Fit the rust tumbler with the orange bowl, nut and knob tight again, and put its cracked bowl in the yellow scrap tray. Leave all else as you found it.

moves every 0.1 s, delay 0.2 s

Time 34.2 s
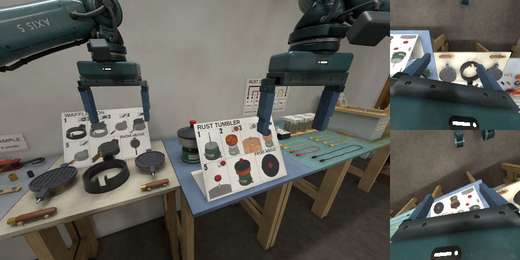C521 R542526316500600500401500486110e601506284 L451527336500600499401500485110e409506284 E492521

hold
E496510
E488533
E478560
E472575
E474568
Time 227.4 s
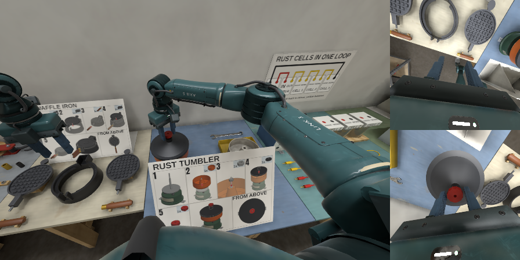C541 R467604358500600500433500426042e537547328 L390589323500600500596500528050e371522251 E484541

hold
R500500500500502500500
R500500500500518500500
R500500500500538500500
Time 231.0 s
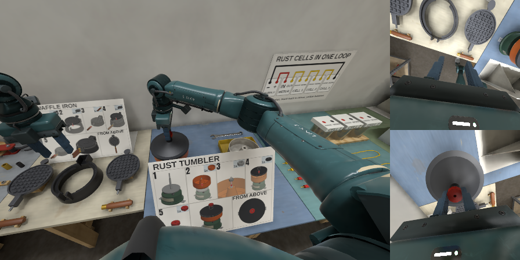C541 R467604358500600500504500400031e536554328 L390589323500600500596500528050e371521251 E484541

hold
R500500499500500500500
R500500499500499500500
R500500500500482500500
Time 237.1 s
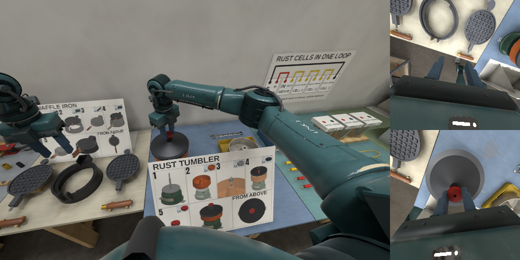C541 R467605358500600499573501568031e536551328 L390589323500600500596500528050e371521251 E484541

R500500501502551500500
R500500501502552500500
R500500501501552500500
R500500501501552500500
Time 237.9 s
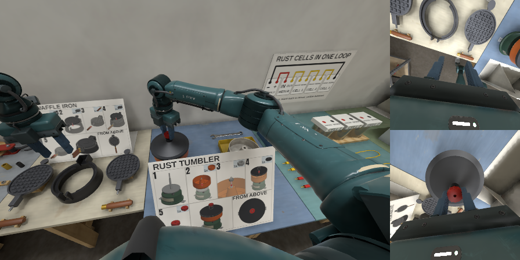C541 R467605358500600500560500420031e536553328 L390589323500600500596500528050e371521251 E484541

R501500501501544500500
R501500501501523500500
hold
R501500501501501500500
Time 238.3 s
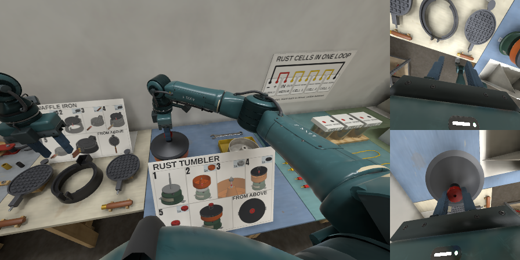C541 R467605358500600500505500400031e536554328 L390589323500600500596500528050e371521251 E484541

hold
hold
R501500501501500500514
R501500501501500500512
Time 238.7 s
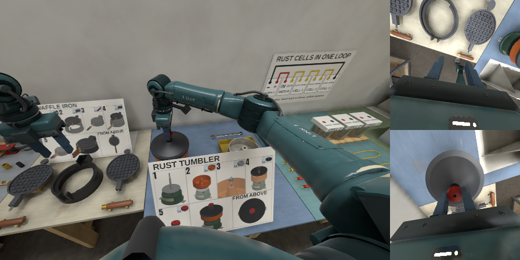C541 R467605358500600500504500400031e536554328 L390589323500600500596500528050e371521251 E484541

R500500500500499500500
hold
R499500499500492500500
R499500499500472500500
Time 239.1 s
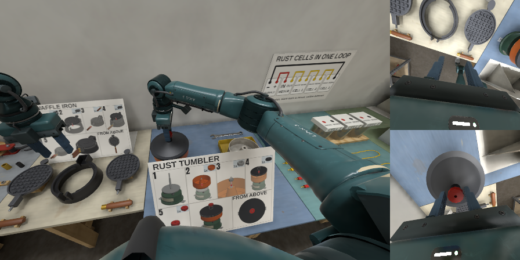C541 R468605359500600500504500400043e536554328 L390589323500600500596500528050e371521251 E484541

R500500500500455500500
R500500500500449499500
R500500500500449499500
R500500500500448500500
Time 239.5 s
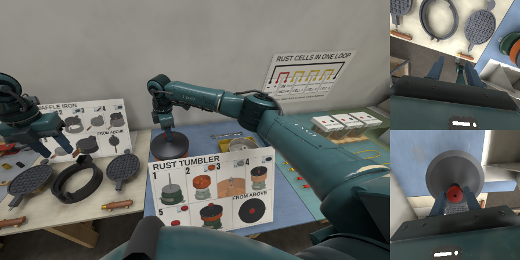C541 R467605358500600500558500419043e536553328 L390589323500600500596500528050e371521251 E484541

R500500500500448500500
R500500500500448500500
R500500500500448500500
R500500500500449499500
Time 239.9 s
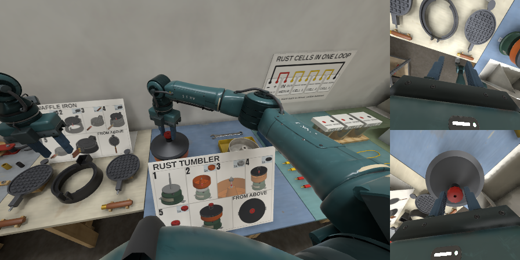C541 R467605358500600500599500484043e536551328 L390589323500600500596500528050e371521251 E484541

R500500500500448499500
R500500500500448500500
R501500501500448500500
R501499501500449499500
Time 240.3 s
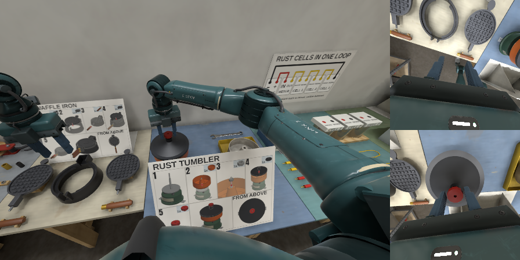C541 R467605358500600500586500550043e537550328 L390589323500600500596500528050e371521251 E484541

R500500500500449499500
R499500499500449500500
R500500500499448500500
R500500501499448499500
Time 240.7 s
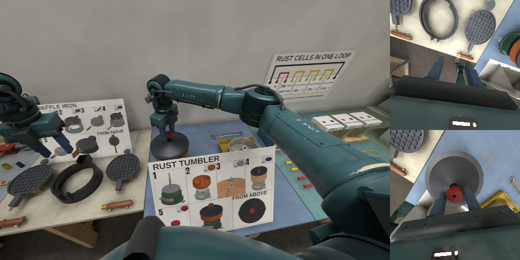C541 R467605358500600500526500597043e537549328 L390589323500600500596500528050e371521251 E484541

R500500500500448499500
R500500499500448500500
R500500500500448500500
R500500500500449500500
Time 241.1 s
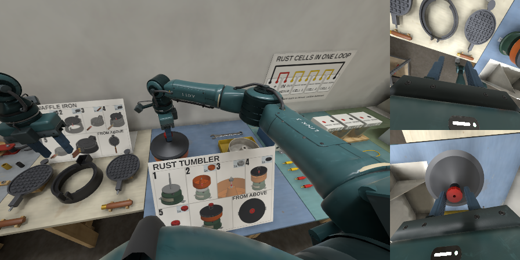C541 R467605358500600500450500586043e537548328 L390589323500600500596500528050e371521251 E484541

R500500500500449500500
R500500500500448499500
R500500500500448499500
R500500500500449499500
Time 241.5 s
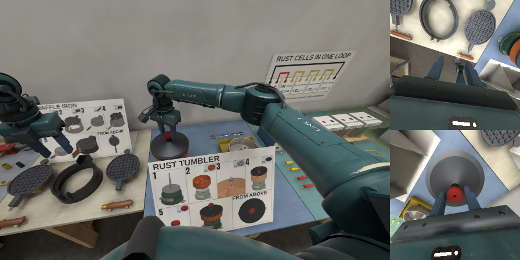C541 R467605358500600500401500516043e537548328 L390589323500600500596500528050e371521251 E484541

R500500501500448499500
R500500500499448500500
R500500500499457500500
R500500500500477500500
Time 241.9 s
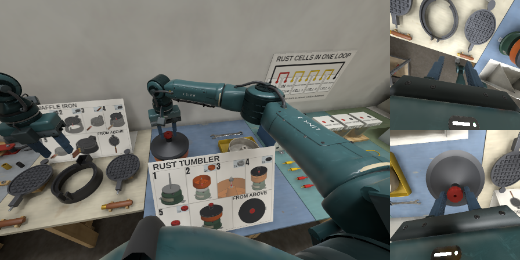C541 R467605359500600500414500450043e537547328 L390589323500600500596500528050e371521251 E484541

hold
R500500500500499500500
hold
hold
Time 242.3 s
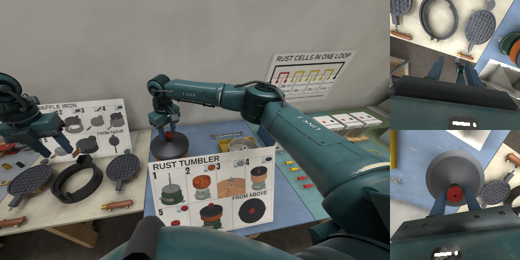C541 R467605359500600500433500426043e537547328 L390589323500600500596500528050e371521251 E484541

R500500500500500500460
R500500500500500500460
R500500500500500500460
hold
hold
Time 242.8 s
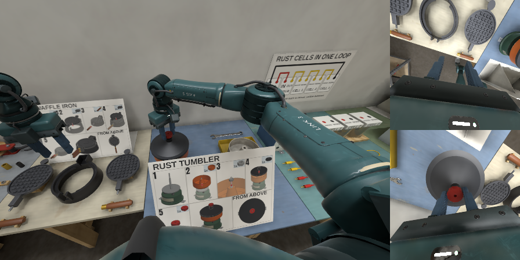C541 R467605359500600500433500426031e537547328 L390589323500600500596500528050e371521251 E484541

hold
R500500500500509500500
R500500500500529500500
R500500500500545500500
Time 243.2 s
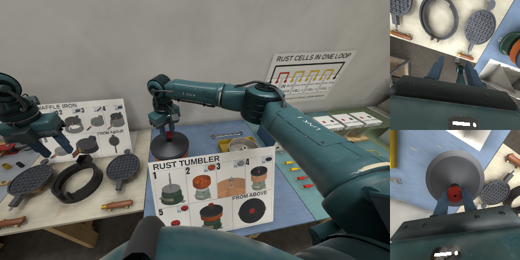C541 R467605359500600500429500430031e537547328 L390589323500600500596500528050e371521251 E484541

R500500500500551500500
R500500500500551500500
R500500500500551500500
R500500500501551500500
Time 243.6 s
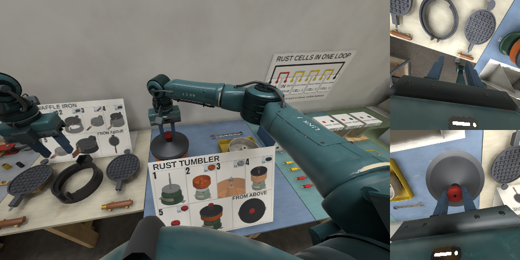C541 R467605359500600500400500504031e536547328 L390589323500600500596500528050e371521251 E484541

R500500500501552501500
R500500500501552501500
R500500500501552501500
R499500500501552501500
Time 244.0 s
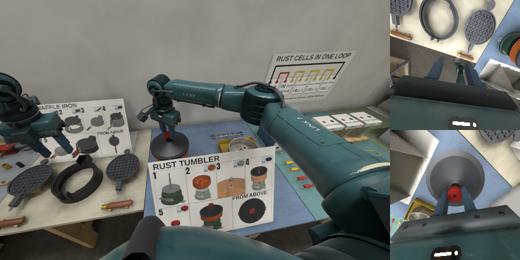C541 R468605358500600499432501574031e536548328 L390589323500600500596500528050e371521251 E484541

R499500500501551501500e499507500
R499500500501552501500
R499500501501552501500
R499500501501552501500
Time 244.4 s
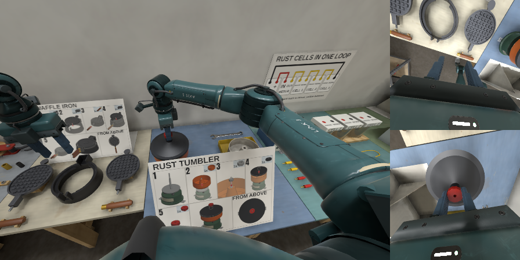C541 R468605358500600499504501600031e536550328 L390589323500600500596500528050e371521251 E484541

R499500501501552501500
R499500501502552500500
R499500501502551500500
R499500501502551500500
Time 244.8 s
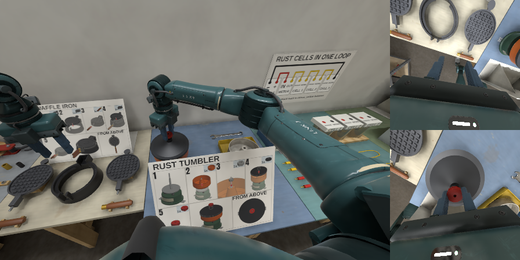C541 R467605358500600499573501568031e536551328 L390589323500600500596500528050e371522251 E484541

R500500501502552500500
R500500501502552500500
R500500501501552500500
R500500501501552500500
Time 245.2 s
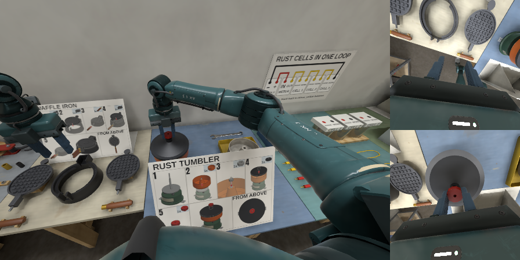C541 R467605358500600499600500496031e536552328 L390589323500600500596500528050e371522251 E484541

R500500501501551500500
R500500501501552500500
R500500501501552500500
R500500501501552500500
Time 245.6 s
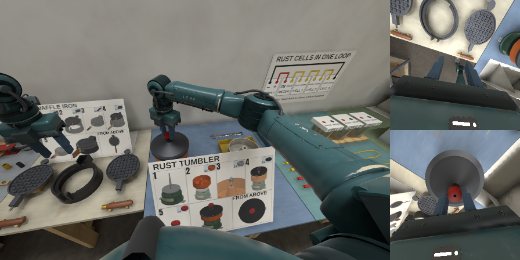C541 R467605358500600499575500434031e536553328 L390589323500600500596500528050e371522251 E484541

R500500501501552500500
R500500501501543500500
R501500501501523500500
R501500501501507500500
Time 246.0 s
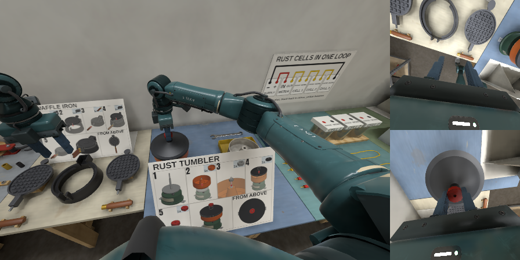C541 R467605358500600500507500400031e536554327 L390589323500600500596500528050e371522251 E484541

hold
hold
R500500501501500500514
R500500501501500500512
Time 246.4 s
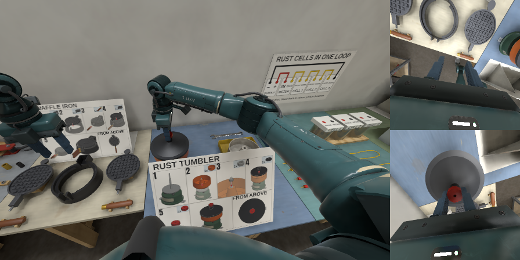C541 R467605358500600500504500400031e536555327 L390589323500600500596500528050e371522251 E484541

R500500500
hold
R500500500500491500500
R500500500500471499500
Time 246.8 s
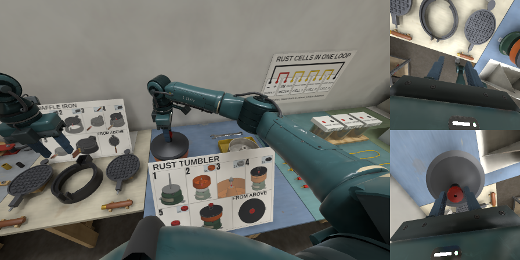C541 R467605359500600500504500400043e536554327 L390589323500600500596500528050e371522251 E484541

R500500500500455499500
R500500500500449500500
R500500500499449500500
R500500500499449499500
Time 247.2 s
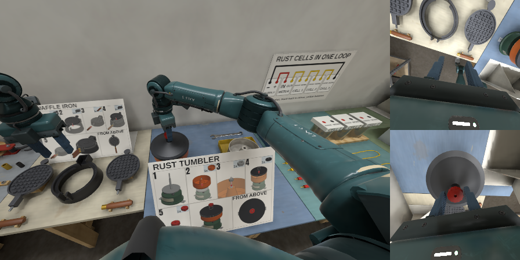C541 R467605359500600500566500425043e536553328 L390589323500600500596500528050e371522251 E484541

R500500500500449499500
R500500499500449500500
R500500500500448500500
R500500500500448500500
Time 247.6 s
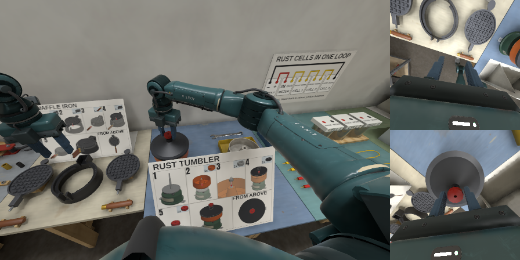C541 R467605358500600500599500484043e536552328 L390589323500600500596500528050e371522251 E484541

R500500500500448500500
R500500500500449500500
R500500500500449499500
R500500500500448499500
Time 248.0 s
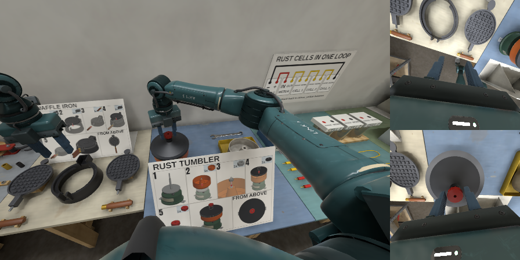C541 R467605358500600500575500566043e537551328 L390589323500600500596500528050e371522251 E484541

R500500500500448500500
R500500500500448500500
R500500500500449500500
R500500500500449499500
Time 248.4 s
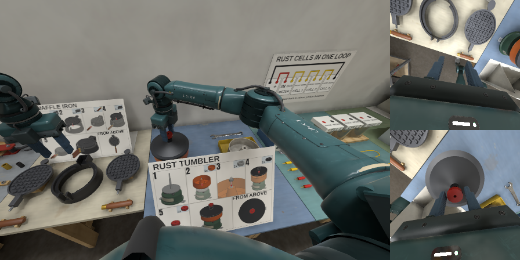C541 R467605358500600500506500600043e537550328 L390589323500600500596500528050e371522251 E484541

R500500501500448499500
R500500500499448499500
R500500500499449499500
R500500500500448500500
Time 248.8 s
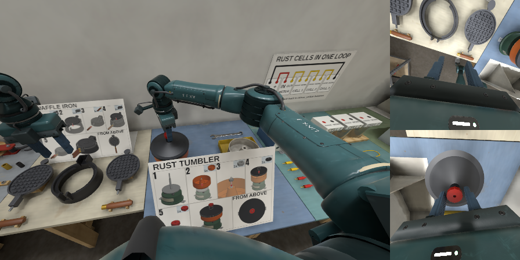C541 R467605359500600500442500581043e536549328 L390589323500600500596500528050e371522251 E484541

R500500500500448500500
R500500500500449500500
R500499500500449500500
R500500500500449499500
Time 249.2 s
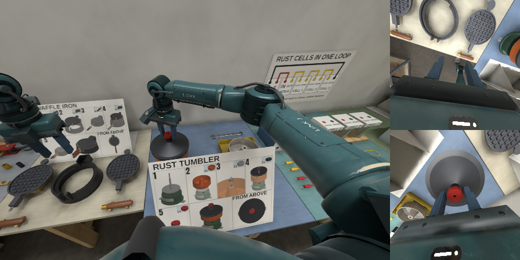C541 R467605358500600500400500507043e537548328 L390589323500600500596500528050e371522251 E484541

R500500500500448499500
R500500500500448499500
R500500500500457500500
R500500500500476500500
